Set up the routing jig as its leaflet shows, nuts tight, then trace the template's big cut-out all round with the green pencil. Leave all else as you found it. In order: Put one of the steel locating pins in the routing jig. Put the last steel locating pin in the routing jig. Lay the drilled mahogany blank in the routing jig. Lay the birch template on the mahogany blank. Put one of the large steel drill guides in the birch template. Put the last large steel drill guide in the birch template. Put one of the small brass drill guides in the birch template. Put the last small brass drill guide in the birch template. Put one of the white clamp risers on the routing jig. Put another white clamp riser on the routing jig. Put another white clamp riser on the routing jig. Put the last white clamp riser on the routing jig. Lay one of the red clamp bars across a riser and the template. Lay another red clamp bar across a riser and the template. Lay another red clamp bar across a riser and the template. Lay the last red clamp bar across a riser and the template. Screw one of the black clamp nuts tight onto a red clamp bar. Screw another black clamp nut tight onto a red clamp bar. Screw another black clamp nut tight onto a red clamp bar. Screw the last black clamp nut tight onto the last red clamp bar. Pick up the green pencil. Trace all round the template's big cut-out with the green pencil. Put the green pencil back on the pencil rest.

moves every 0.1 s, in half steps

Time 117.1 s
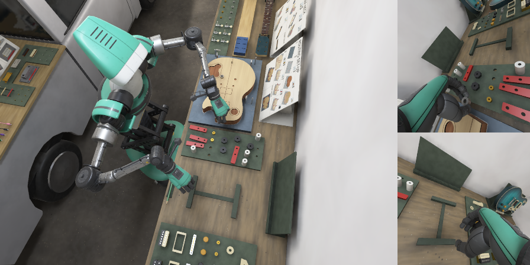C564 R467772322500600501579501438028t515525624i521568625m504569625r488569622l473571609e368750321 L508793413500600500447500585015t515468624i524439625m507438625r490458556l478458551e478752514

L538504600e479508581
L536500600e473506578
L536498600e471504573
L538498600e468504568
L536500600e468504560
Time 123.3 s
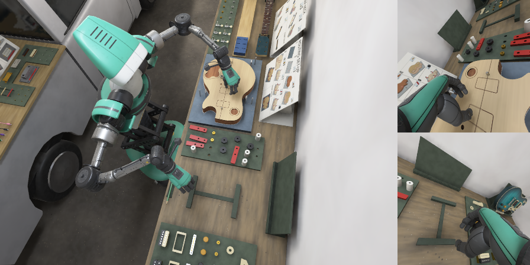C564 R467772322500600501578501438028t515525624i521568625m504569625r488569622l473571609e368750321 L523796456500600501445499583034t515478624i524429625m507429625r490459566l479461560e463755547

L457498402498498499500
L457496404498498499500e533494451
L458498407500496500500e532490447
L458500407e532494439
L457500404500498500500e532496432
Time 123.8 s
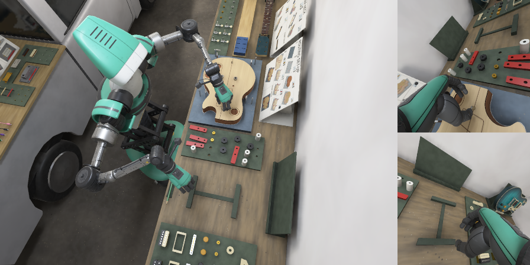C564 R467772322500600501578501438028t515525624i521568625m504569625r488569622l473571609e368750321 L511796430500600501443499582034t515478624i524429625m507429625r490459566l479461560e472754532

L455500404500496500500e529496427
L457502402e525498422
L461504405498498499500e519498418
L466522424498498499500e513506433
L473538449
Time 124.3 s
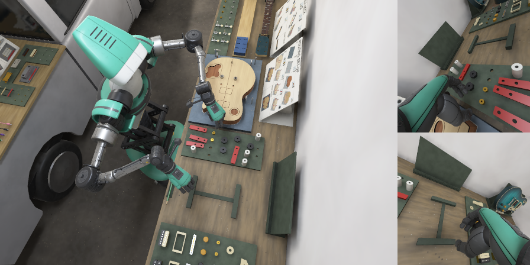C564 R467772322500600501578501438028t515525624i521568625m504569625r488569622l473571609e368750321 L502798407499600501441499581034t515478624i524429625m507429625r490459566l479461560e478754511

L485546473
L495546488
R499498502 L499528498
L498510499
hold
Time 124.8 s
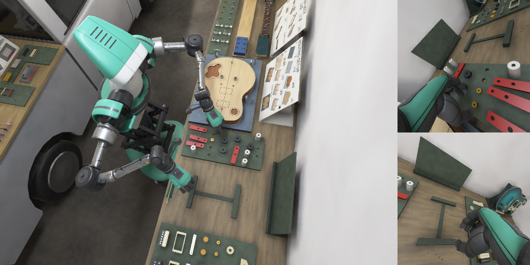C564 R467772322500600501578501438028t515525624i521568625m504569625r488569622l473571609e368750321 L500807403500600501441499581034t515478624i524429625m507429625r490459566l479461560e478758508

hold
L500520500t500498500i500502500m500502500
L501540498t500497499i500501500m500501500
L499548498500498500500t500492499i500503500m500503500r500500498l500500498
L499542498t500499500i500499500m499500500r500500501l501500500
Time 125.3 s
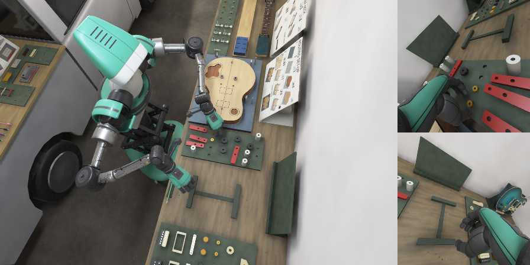C564 R467772322500600501578501438028t515525624i521568625m504569625r488569622l473571609e368750321 L500815403499600501440499580027t515473624i524431625m507431625r490459565l479461559e478762507

L498534499t500497500i500501500m500502500r500501500
L499526502t500504500m500499500r500500501l500500501e500504500
L499514502t500503500
Lm500499500
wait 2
L499498502t500496500i500504500m500504500
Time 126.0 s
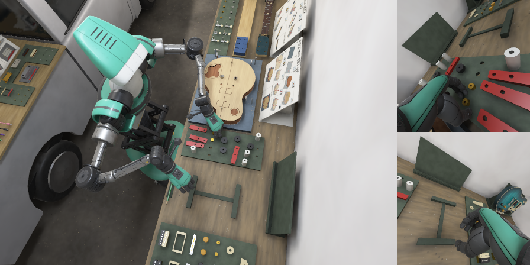C564 R467772322500600501578501438028t515525624i521568625m504569625r488569622l473571609e368750321 L499820403500600501440499580030t515476624i524431625m506430625r490460566l478461559e478763507

hold
L499498502m500504500
Lt500497500i500504500m500504500
Lm500504500
Lt500497500i500504500m500504500
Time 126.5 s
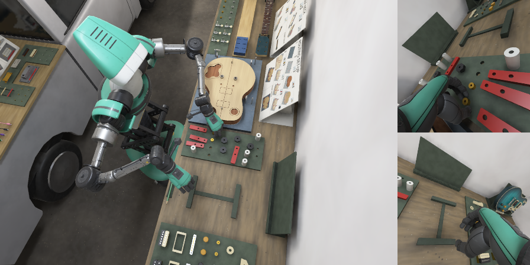C564 R467772322500600501578501438028t515525624i521568625m504569625r488569622l473571609e368750321 L499819403500600501440499580019t515471624i524437625m506437625r490460566l478461559e478763507

Lt500497500i500504500m500504500
Li500504500m500504500
Lt500497500i500504500m500504500
Lt500499500i500504500m500500501
Lt500501500i499500500m500501500
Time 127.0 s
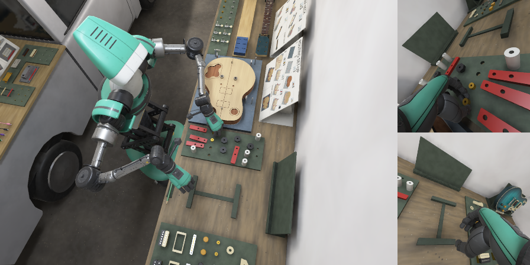C564 R467772322500600501578501438028t515525624i521568625m504569625r488569622l473571609e368750321 L499819403500600501440499580013t515469624i524442626m506440626r490460566l478461559e478763507

Lt500496499i499501499m500503499
Lt501492498i499503499m500505498r500500497l501500497
Lt500493498i500503499m500503498
Li500504499m500504498r500500497
Lr500500497l501500497
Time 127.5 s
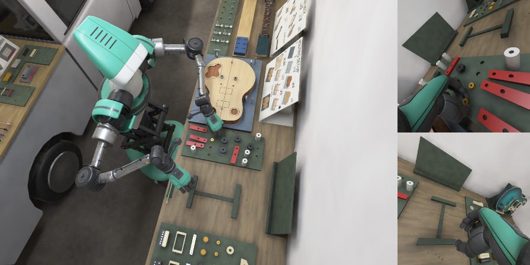C564 R467772322500600501578501438028t515525624i521568625m504569625r488569622l473571609e368750321 L499819403500600501440499580011t515468624i524442625m507441625r490460563l479461557e478763507

Lt500494499
Lr500500497
Lr500500497l500499498
Lt501493498
Lr500499498l500499498
Lr500499498
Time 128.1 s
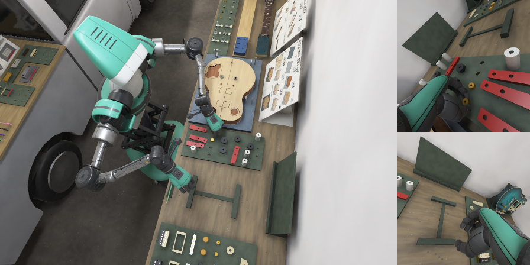C564 R467772322500600501578501438028t515525624i521568625m504569625r488569622l473571609e368750321 L499819403500600501440499580011t515467624i524442625m507441625r490460559l479460553e478763507

Lt501493498i499504499l500499499
L500496500t501492498r500499498l500499499
L498484499
L496466499r499499499l500499499
L498440499t500492498r499499499
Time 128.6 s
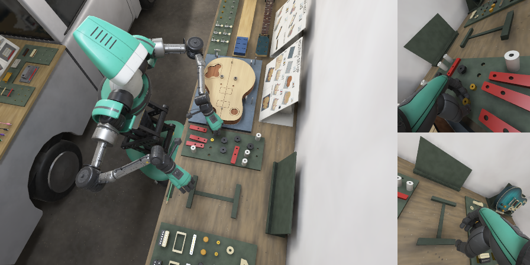C564 R467772322500600501578501438028t515525624i521568625m504569625r488569622l473571609e368750321 L499816403500600501440499580011t516467624i524442625m507441625r490458556l478459551e478762508

L501418502r499498499
L510408515
L518410532500502500500e498458529
L528438560500504500500e493470554
L538468584e485488573
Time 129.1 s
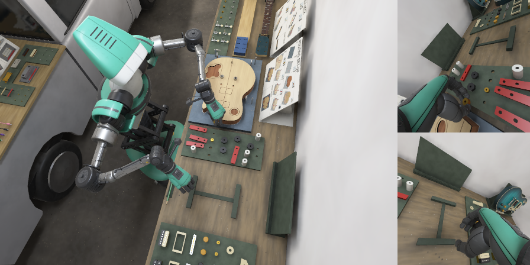C564 R467772322500600501579501438028t515525624i521568625m504569625r488569622l473571609e368750321 L503795410500600500441500581011t515467624i524442625m507441625r489457556l478458551e478753515

L543488596502504501500
L545492596
L545496596499504502500
L545498598
L545502598500504500500e468500561
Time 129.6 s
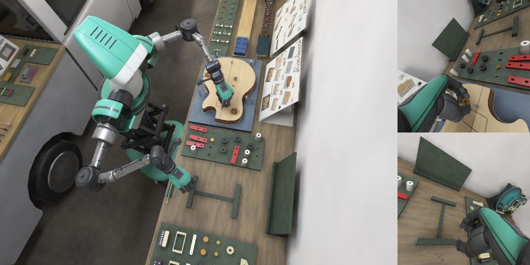C564 R467772322500600501578501438028t515525624i521568625m504569625r488569622l473571609e368750321 L515793437500600500444500583011t515467624i524442625m507441625r489457556l478458551e470754535

L541502597
L541500597502502501500
L543502596502504501500
L544504592501504502500
L542508585505502504500
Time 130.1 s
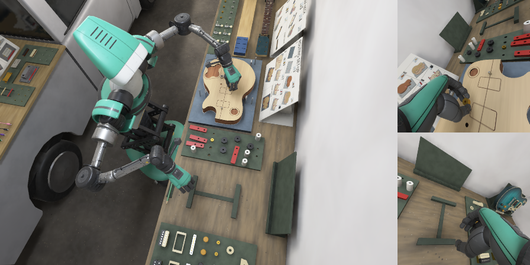C564 R467772322500600501578501438028t515525624i521568625m504569625r488569622l473571609e368750321 L527793463499600501447499585011t515467624i524442625m507441625r489457556l478458551e462755548

L534514562514502508500
L521522535521502512500
L511526512525500515500e526488466
L504528499525500514500
L501526496518500509500
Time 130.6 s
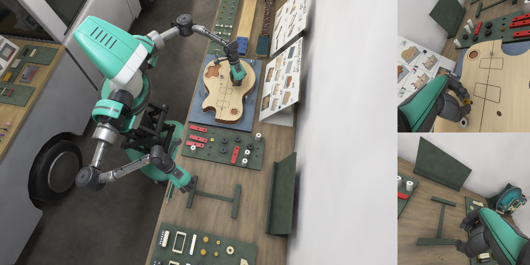C564 R467772322500600501578501438028t515525624i521568625m504569625r488569622l473571609e368750321 L532799473488598518449478583011t515467624i524442625m507441625r489457556l478458551e466754542

L500522500511500505500
L499512502
hold
L500500500
hold
hold
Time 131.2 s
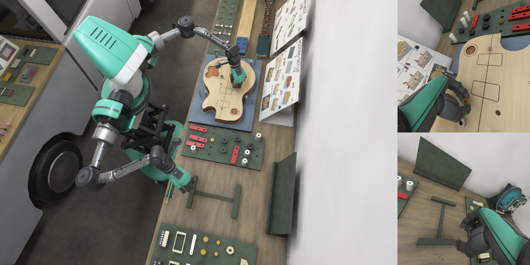C564 R467772322500600501578501438028t515525624i521568625m504569625r488569622l473571609e368750321 L532803473486596523450473582011t515467624i524442625m507441625r489457556l478458551e467754540

L500502500t501491497i499505498m499504499
L501504502
L499506502
L499506502t501493498
L501504498t501495499i499504499m500503499r500500501
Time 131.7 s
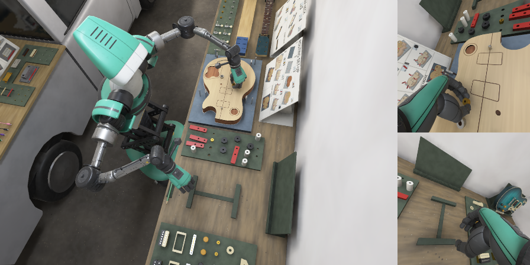C564 R467772322500600501578501438028t515525624i521568625m504569625r488569622l473571609e368750321 L532804473486596523450473582010t516467624i524442625m506442626r489457556l478458551e467755540

L503502497l500500501
L504504495m500502499r500501501
L504502495496500499500t500493498
L502502501488500492500
L498500508479500488500
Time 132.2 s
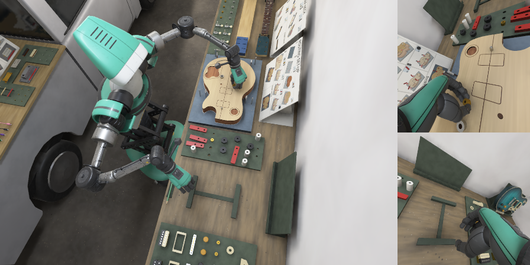C564 R467772322500600501579501438028t515525624i521568625m504569625r488569622l473571609e368750321 L533804472490598517449480583009t516467624i523443625m506442625r490458557l478458552e467756541

L493500510473500484500t500496499i500501499m500502499l501501500
L493500510473500484500t500495499m500503499
L495502509482500489500t500494499i499503499
L496502505491500495500t500492498i499504499m500504498
L497502503496500499500r500499499l500499499
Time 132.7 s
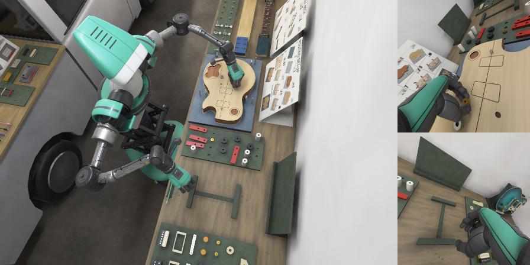C564 R467772322500600501578501438028t515525624i521568625m504569625r488569622l473571609e368750321 L532805474500600501448499585010t516467624i524442625m506442625r490458557l478459552e459758551

hold
hold
Lt500494498m500503499
Lt500498500i500501500m500501500
Lt500501500i500499500m500499500
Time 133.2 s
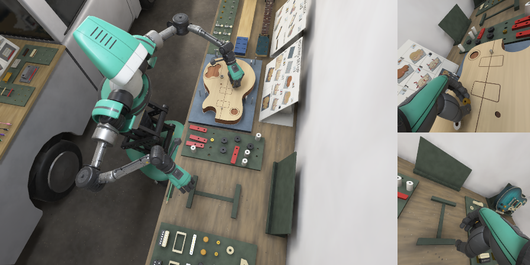C564 R467772322500600501578501438028t515525624i521568625m504569625r488569622l473571609e368750321 L532805474500600501448499585011t516468624i524441625m506441625r490457556l478458551e458758551

Lt500502500i500499500m500499500
Lt500502500i500498500m500498500
Lt500503500i500498500m500498500
Lt500505500i500493500m500493500r500501502l500501501
Lt500506500i500490500m500491500r500502503l500502503
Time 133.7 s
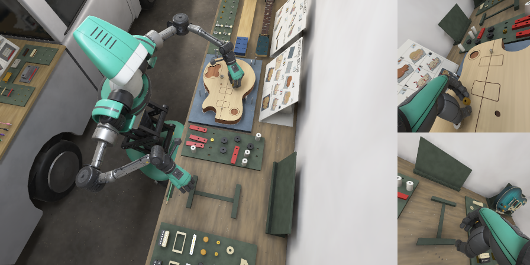C564 R467772322500600501579501438028t515525624i521568625m504569625r488569622l473571609e368750321 L532805474500600501448499585021t516472624i524436625m506436625r490457557l478459551e458758551

Lm500493500r500502507l501502506
Lt499502500i500496500r500500504l500501504
Li499500500r500501503
Li500501500r500500502l500500502
Li500501500
Lr500500502
L501494498r500500502l501500502
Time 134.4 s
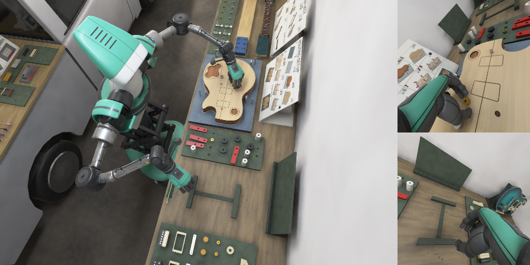C564 R467772322500600501578501438028t515525624i521568625m504569625r488569622l473571609e368750321 L532805474500600501448499585029t515475624i524431626m506431625r490459564l478460558e458758551

L495470490
L488448476
L478452448500502500500r500501501l500501501
L469472420500504500500e525488472
L463488406e529490465
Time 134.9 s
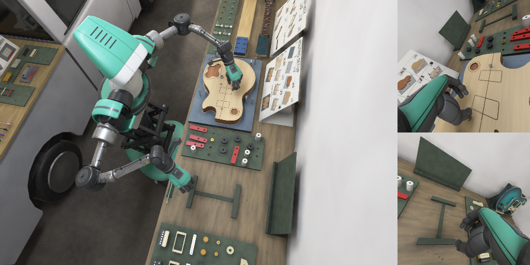C564 R467772322500600501578501438028t515525624i521568625m504569625r488569622l473571609e368750321 L527796463500600501449499586029t515475624i524431626m506431625r490460566l479461560e462756547

L459496403500502500500e530494461
L457500402500504500500
L457498404
L455498404498502499500
L455498402498504499500
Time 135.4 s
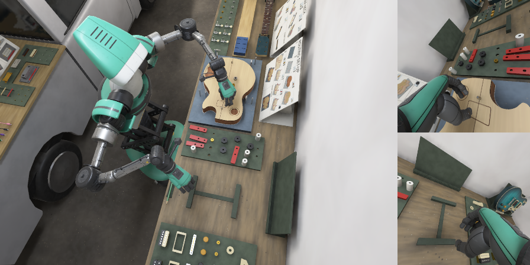C564 R467772322500600501578501438028t515525624i521568625m504569625r488569622l473571609e368750321 L516795437500600501451499587029t515475624i524431626m506431625r490460566l478461560e471755534

L457498402500504500500e530492434
L459500405500502500500e526488431
L459500405500502500500
L459502405500504500500
L461504405
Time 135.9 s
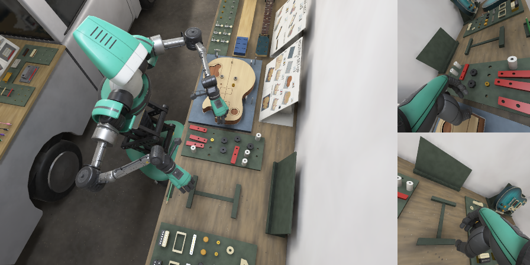C564 R467772322500600501578501438028t515525624i521568625m504569625r488569622l473571609e368750321 L505795410499600501454498589029t515475624i524431626m506431625r490460566l478461560e478754514

L463510410499502498500
L470522429499502498500e504504437
L476536452498502499500e501510459
L487544473e500518479
L497546489e498520491
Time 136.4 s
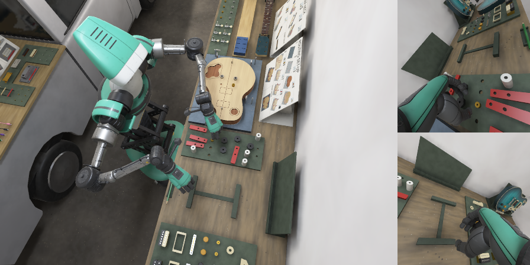C564 R467772322500600501578501438028t515525624i521568625m504569625r488569622l473571609e368751321 L497802393500600501455499589029t515475624i524431626m506431625r490460566l478461560e479757499

L499526496
hold
hold
hold
L499522502
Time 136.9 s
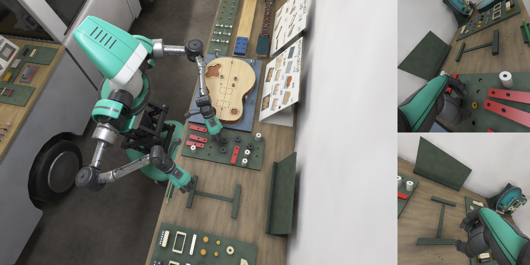C564 R467772322500600501578501438028t515525624i521568625m504569625r488569622l473571609e368750321 L497807392500600501455499589029t515475624i524431626m506431625r490460566l478461560e479758499

L499544504
L497548503
L498540501
L498534501
L498526501
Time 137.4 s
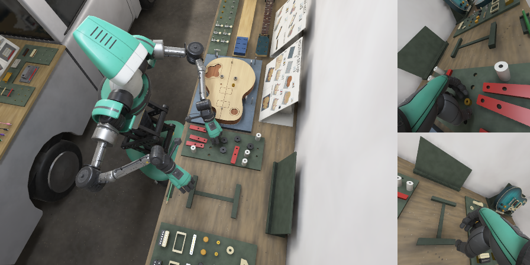C564 R467772322500600501578501438028t515525624i521568625m504569625r488569622l473571609e368750321 L497818393500600501455499589029t515475624i524431626m506431625r490460566l478461560e478764499

L500514500
hold
hold
L500500500t500497500i500503500m500503500
L499500498t500495500i500505500m500505500
Li500506500
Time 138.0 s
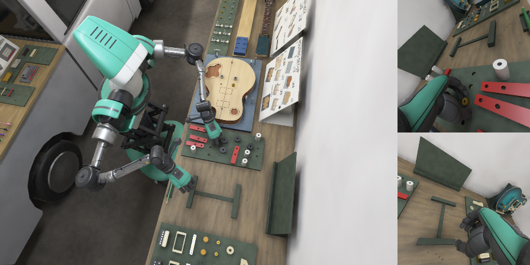C564 R467772322500600501578501438028t515525624i521568625m504569625r488569622l473571609e368750321 L497820392500600500455500589025t515473624i524433626m506433625r490460566l478461560e478764499

Lt500495500i500506500m500505500
Lt500496500i500506500m500505500
Lt500496500i500506500m500505500
Lt500496500i500506500m500505500
Lt500501500i500506500m500501500
